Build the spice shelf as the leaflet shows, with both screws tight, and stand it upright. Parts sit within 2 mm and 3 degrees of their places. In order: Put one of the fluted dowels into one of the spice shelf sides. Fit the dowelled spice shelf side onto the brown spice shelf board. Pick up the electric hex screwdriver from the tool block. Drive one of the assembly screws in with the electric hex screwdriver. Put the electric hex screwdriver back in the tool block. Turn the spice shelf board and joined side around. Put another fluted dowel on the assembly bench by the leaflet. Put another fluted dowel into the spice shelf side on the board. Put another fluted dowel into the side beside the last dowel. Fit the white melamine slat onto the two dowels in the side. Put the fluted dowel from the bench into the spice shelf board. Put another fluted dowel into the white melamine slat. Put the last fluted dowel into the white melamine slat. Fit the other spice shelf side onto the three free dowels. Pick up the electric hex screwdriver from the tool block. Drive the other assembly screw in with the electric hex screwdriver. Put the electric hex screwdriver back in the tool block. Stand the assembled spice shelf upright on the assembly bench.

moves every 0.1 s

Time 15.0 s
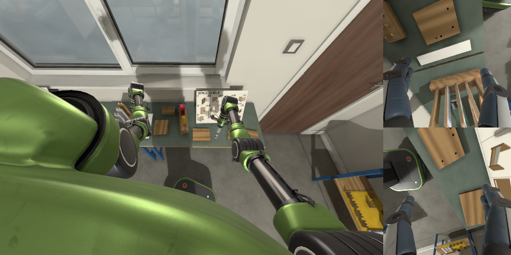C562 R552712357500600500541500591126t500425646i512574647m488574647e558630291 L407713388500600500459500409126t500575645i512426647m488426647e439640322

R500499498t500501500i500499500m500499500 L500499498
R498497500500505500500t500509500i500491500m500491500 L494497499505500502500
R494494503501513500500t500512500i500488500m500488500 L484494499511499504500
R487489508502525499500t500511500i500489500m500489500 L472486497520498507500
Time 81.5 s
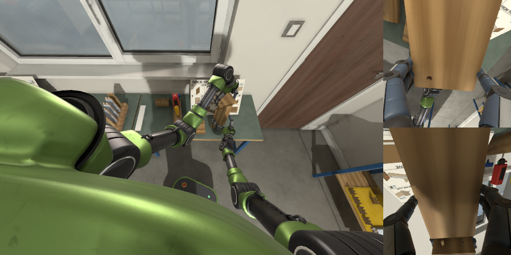C562 R558708378468501595405500468113t500436646i512566647m488566647e557656250 L555664384499600500595501532113t500564646i512434647m488434647e490639314

hold
R500502499 L499504498502500501500
R500505499501500500500 L499509498504500502500
R499507499502500500500 L499514498505500503500
R499507499502500501500 L499514498505501502500
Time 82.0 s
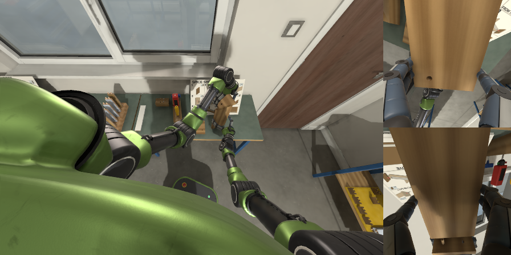C562 R558709378468500595405500468113t500436646i512566647m488566647e557655252 L555667384498600502595501532113t500564646i512434647m488434647e490640313

R499505499502500501500 L499510498
hold
hold
L500499499501500501500
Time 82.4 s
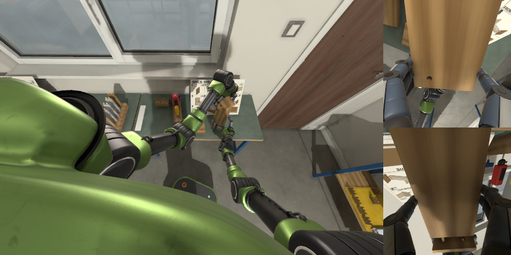C562 R558710379468498595405499468113t500436646i512566647m488566647e557654255 L555670384497600505595501531113t500564646i512434647m488434647e489641311

L500499499
hold
hold
hold
L500499500500500499500
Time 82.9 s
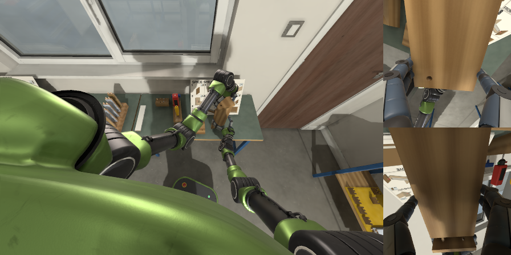C562 R558710379468498595405499468113t500436646i512566647m488566647e557654255 L555670384496600505595502531113t500564646i512434647m488434647e490641311

L500499501
L500499501
hold
Rt500548498i500462501
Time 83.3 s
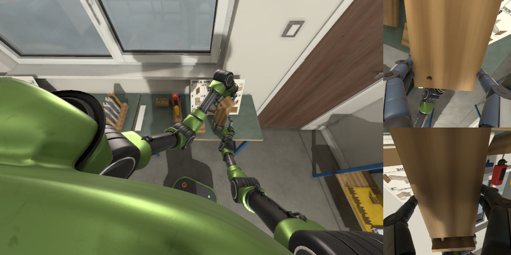C562 R558710379468498595405499468113t500436646i512566647m488566647e557654255 L555670385497600505595501531113t500564646i512434647m488434647e490641312

L500499499500499500500
hold
hold
hold
L499501500
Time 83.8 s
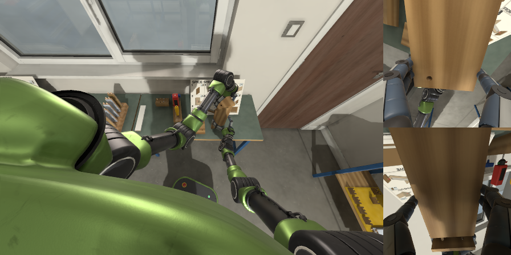C562 R558710379468498595405499468113t500436646i512566647m488566647e557654255 L555670385497600505595501532113t500564646i512434647m488434647e490641312

L499504500500501500500
L499506500
L499508499
L500510499
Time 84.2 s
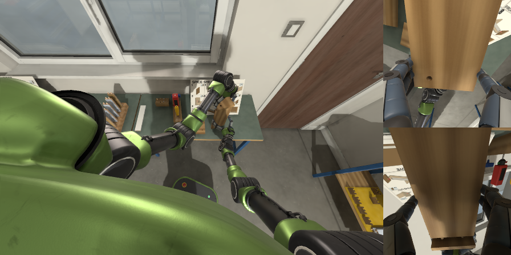C562 R558710379468498595405499468113t500436646i512566647m488566647e557654255 L555672385497600505595501531113t500564646i512434647m488434647e490641312

L500513499
L500516499
L499518498t500455499i500539502m500543502
L499516498
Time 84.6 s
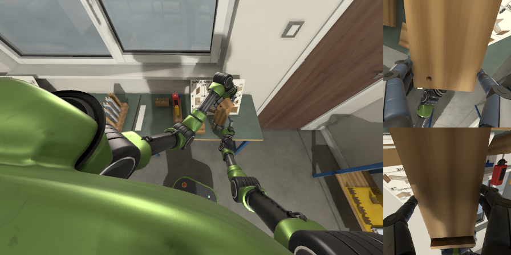C562 R558710379468498595405499468113t500436646i512566647m488566647e557654256 L556674386498600505595501531113t500563646i512433647m488433646e490642312

L499514498t500454498m500539502
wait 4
R499501498t500525503i500481503m500480503
Rt500501500i500500501m500500501
Rt500499500i500502500m500502500
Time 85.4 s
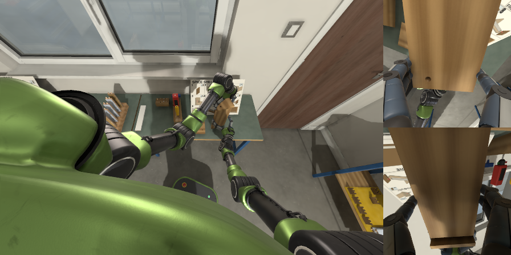C562 R558710380468498595405500468116t500434645i512567647m488567647e557654257 L556675386498600505595501531113t500562646i512432646m488432646e490642312

Rt500498500i500503500m500503500
Rt500498501i500503500m500503500
Rt500493501i500506500m500506500
Rt500492500
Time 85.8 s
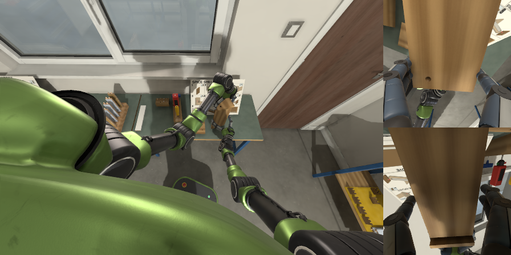C562 R558711379468498595405500468126t500428646i512572647m488572647e557654256 L556675386498600505595501531113t500562646i512432646m488432646e490641312

hold
Rt500499500
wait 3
R500500502
R498499505
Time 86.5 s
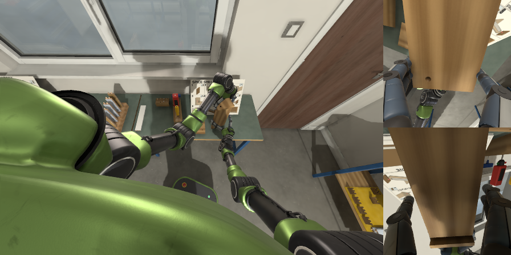C562 R558711379468498595405500468126t500425646i512574647m488574647e557654256 L556675386498600505595501531113t500562646i512432646m488432646e490641312

R497499508
R496499510
R497499509
hold
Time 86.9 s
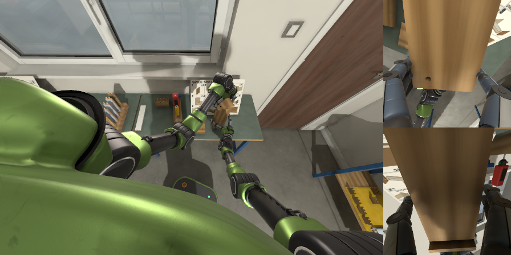C562 R557711382468498595405500468126t500425646i512574647m488574647e557652260 L556675386498600505595501531113t500562646i512432646m488432646e490641312

hold
hold
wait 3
R500501501t500501500
hold
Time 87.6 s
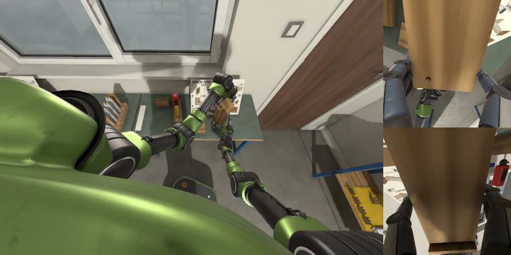C562 R557710383468498595405500468126t500424645i512574647m488574647e557652261 L556675386498600505595501531113t500562646i512432646m488432646e490642312

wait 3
Ri500495500m500495500
hold
hold
Ri500496499m500496499
Ri500496500m500496500
Ri500496500m500495500
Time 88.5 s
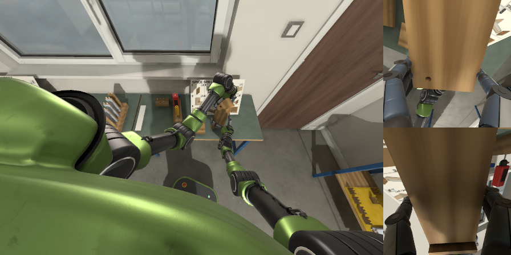C562 R557711383468498595405500468125t500425645i512566646m488566646e557652262 L556675386498600505595501531113t500562646i512432646m488432646e490642312

Rt500509503i500495502m500495502
Rt500527507i500481504m500481504
Rt500545506i500467503m500468503
Rt500550504i500462502m500462502
Rt500548502i500461501m500461501
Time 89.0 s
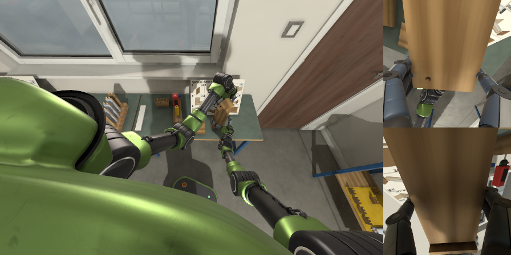C562 R557711383468498595405500468117t500431647i512565647m488566647e557652262 L556675386497600505595501531113t500562646i512432646m488432646e490642312

Rt500546502i500460501m500460501
hold
L499509498t500477502i500520504m500520504
L499502499t500499500i500500501m500500501
L499493499498500500500t500501500i500499500m500499500
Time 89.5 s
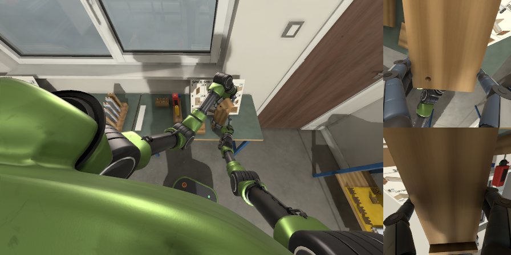C562 R557711383467498595405500467116t500432646i512565647m488565647e557652262 L556675386497600505595501531115t500563645i512431646m488431646e490641312

L499481500496500499500t500502500i500498500m500498500
L500471499495500498500t500503500i500498500m500497500
L500467499495500497500t500509500i500496500m500495500
R499500498 L500473498t500511500i500497501m500496501
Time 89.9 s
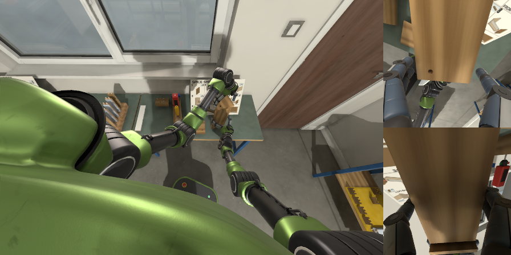C562 R557711382468498595405500467116t500433647i512566647m488566647e557652260 L556668385499600501595501531124t500568645i512427646m488427645e490639314

L499484499t500508500m500499501
hold
L499497499499499500500
Li500501500
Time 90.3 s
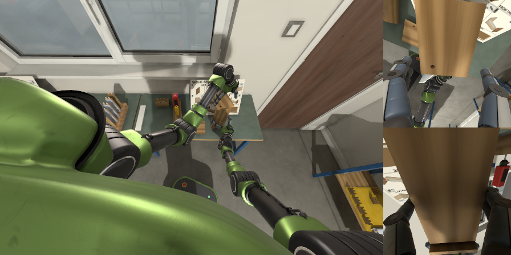C562 R557711382468498595405500468116t500433647i512566647m488566647e556652261 L556664385500600499595501531126t500576645i512425647m488425646e491638315

Rt500543503i500459501m500458501 L499499499
Lm500501500
Lt500491500i500508500m500509500
Lt500487500i500512500m500513500
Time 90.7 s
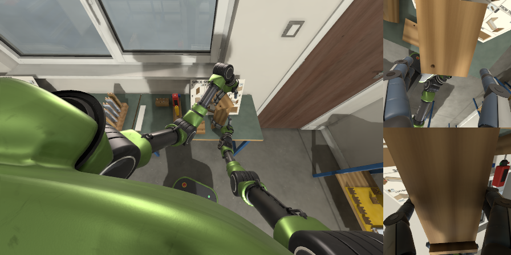C562 R557711382468498595405500468116t500433647i512566647m488566647e557652261 L556664385500600498595501532124t500571646i512430647m488430647e491638315

Lt500488500i500511500m500512500
Lt500489500i500511500m500511500
Lt500488500i500511500m500512500
Lt500488500i500511500m500512500
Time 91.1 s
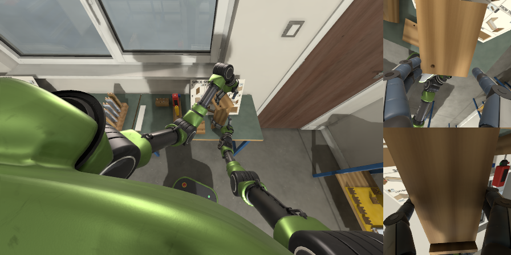C562 R557711382468498595405500468116t500433647i512566647m488566647e557652261 L556664385500600498595501532094t500556646i512445647m488445647e491638315

Lt500489500i500511500m500511500
Lt500488500i500511500m500512500
Lt500488500i500511500m500512500
Lt500488500i500511500m500512500
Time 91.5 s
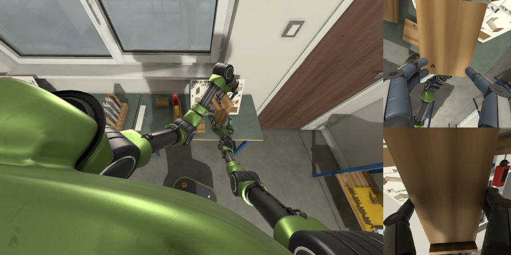C562 R557711382468498595405500468116t500433647i512566647m488566647e557652261 L556664385500600498595501532067t500542646i512457647m488459647e491638315

Lt500488500i500512500m500512500
Lt500488500i500512500m500512500
Lt500488500i500512500m500512500
Lt500489500i500512500m500511500
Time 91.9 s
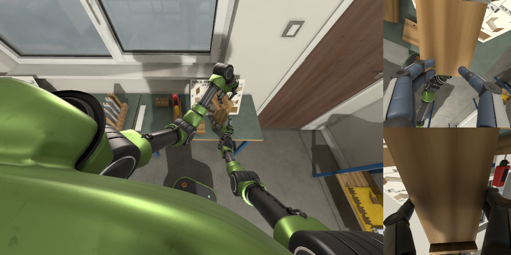C562 R557711382468498595405500468116t500433647i512566647m488566647e557652261 L556664385500600498595501532040t500529646i512470647m488472647e491638315

Lt500490497i500508498m500508498
Lt500497500i500503500m500503500
Lt500492497i500507498m500506498
Lt500482494i500515496m500514496
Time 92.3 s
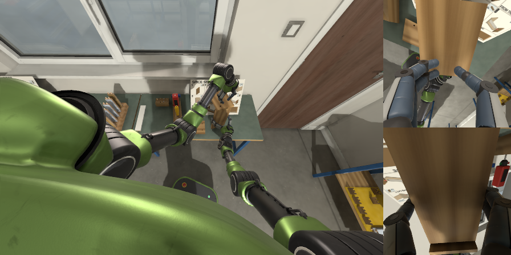C562 R557711382468498595405500468116t500433647i512566647m488566647e557652261 L556664385500600498595501532025t500520644i512478646m488479646e491638315

Lt500498500i500502500m500502500
Lt500506503m500497502
hold
Lt500507502
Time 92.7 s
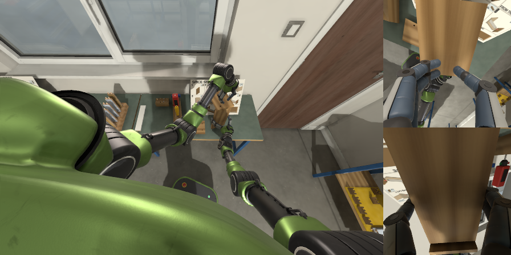C562 R557711382468498595405500468116t500433647i512566647m488566647e557652261 L556664385500600498595501532025t500521646i512479646m488479647e491638315

Lm500498500
hold
L505499499
L513498499
L523497499
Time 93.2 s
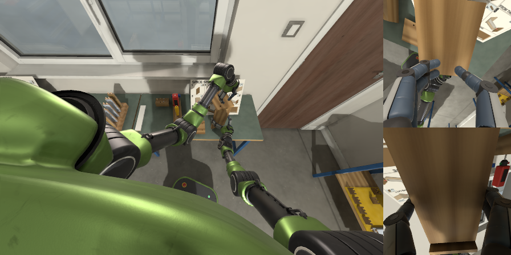C562 R557711382468498595405500468116t500433647i512566647m488566647e557652261 L557664385500600498595501532028t500523646i512479646m488478646e492638316

Rt500542503i500458501 L530496499
L531496499
L526498498
L518504499
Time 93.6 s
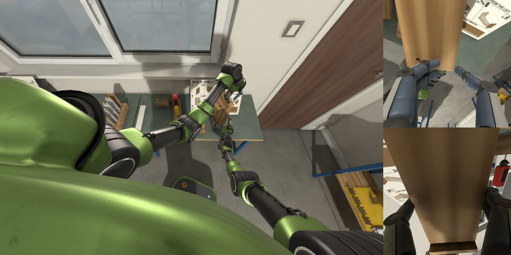C562 R557711382468498595405500468116t500433646i512566647m488566647e556652261 L566663385499600498595501532028t500523646i512479646m488478646e497633317

L510513498
L504518499
L500519499
L499517500
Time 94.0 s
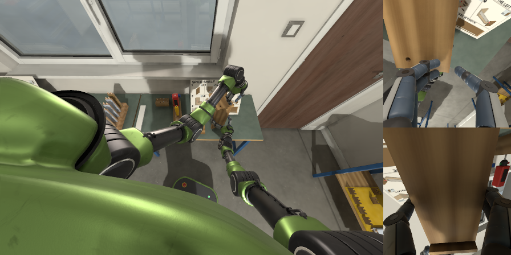C562 R557711382468498595405500468116t500433646i512565647m488566647e556652261 L569668385499600498595501532028t500523646i512479646m488478646e498633317

L499516499
L498515499
L498519499i500499501
L498523499
